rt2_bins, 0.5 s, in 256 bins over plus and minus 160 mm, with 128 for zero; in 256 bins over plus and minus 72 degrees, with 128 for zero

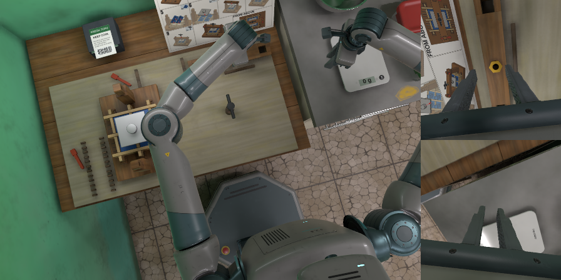R 593 -339 165, 0 0 -100, 84 -54 0, 24. L 744 -41 93, 21 -1 -98, -98 4 -21, 59. Base. Camera 358 157 1199, 9 -3 -100, -29 -96 0

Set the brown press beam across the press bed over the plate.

0 128 128 128 128 128 128 207 127 129 98 128 128 127 138 128 128 128
